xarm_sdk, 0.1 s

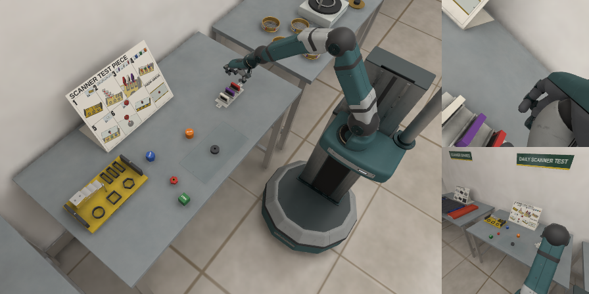R 73 -594 97, 0 0 -100, 0 -100 0, 30, tips 16 16 107, 16 78 107, 6 44 74. Base. Camera 1051 11 1301, -45 -30 -85, -61 79 5
arm.set_servo_cartesian([73.0, -593.7, 96.6, -179.9, -0.1, -0.2])
arm.set_gripper_position(264)
arm.move_thumb(15.7, 15.9, 106.9)
arm.move_index(15.9, 78.1, 107.3)
arm.move_middle(6.3, 43.5, 74.0)
base.move(0.0, 0.0, 0.0)

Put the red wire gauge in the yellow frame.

arm.set_servo_cartesian([73.5, -593.8, 96.8, -179.9, -0.1, -0.2])
arm.set_gripper_position(268)
arm.move_thumb(15.6, 15.6, 106.7)
arm.move_index(15.6, 78.2, 107.3)
arm.move_middle(6.3, 43.7, 73.8)
base.move(-12.1, 0.0, 0.0)
